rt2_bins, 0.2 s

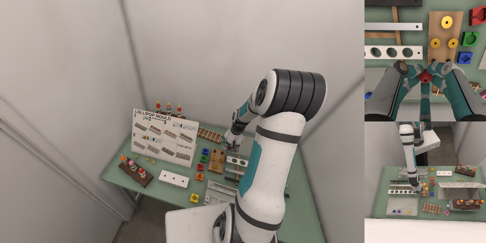R 487 -177 132, 1 0 -100, 98 20 1, 23, tips 0 -19 147, 18 -6 147, 11 16 146, -12 16 147, -18 -6 146. Base. Camera 22 175 878, 69 -10 -72, -14 -99 0

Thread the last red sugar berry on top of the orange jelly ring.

0 111 158 140 128 128 128 242 128 128 128 128 128 128 128 128 128 128 128 128 128 128 128 128 128 128
